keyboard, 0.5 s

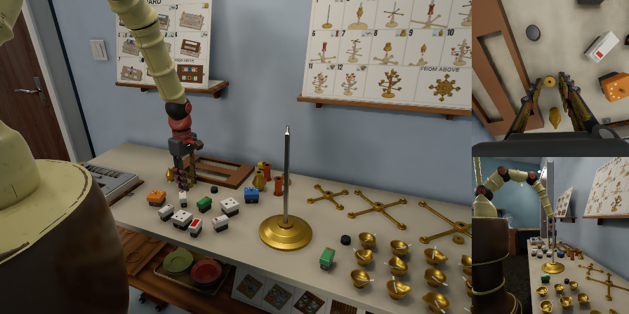R -201 571 965, 0 100 0, -62 0 -78, 38. Base. Camera 593, -2 45 89, 100 5 0

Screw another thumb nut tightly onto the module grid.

> x23
